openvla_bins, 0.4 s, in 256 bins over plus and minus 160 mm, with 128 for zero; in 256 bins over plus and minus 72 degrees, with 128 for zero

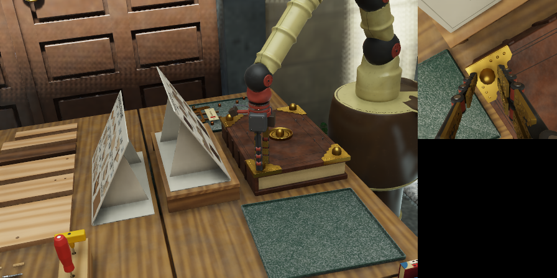R 163 68 1461, 7 88 46, 25 -46 85, 38. Base. Camera 1720, -7 -88 -46

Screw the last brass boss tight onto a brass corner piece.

128 128 128 128 124 126 36 128 128 128
